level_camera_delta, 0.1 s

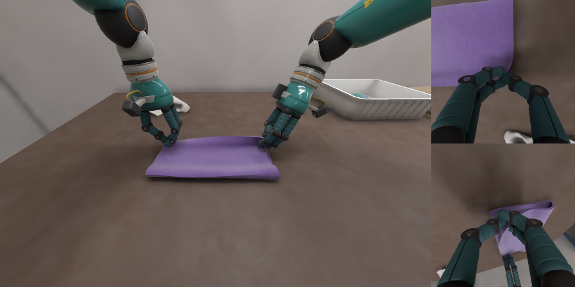R 131 225 297, -39 90 -18, -2 -21 -98, 0, tips 0 -3 144, 12 0 145, -12 5 147. L -126 220 300, 10 100 -1, -98 10 15, 0, tips 0 6 144, 12 -6 145, -12 -2 144. Base. Head 0 38. Camera 253, 0 61 79, 100 0 0

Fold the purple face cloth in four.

R500500504t500495499i500507500m500503498 L496500500t500506501i500495501m500490502 B500500500
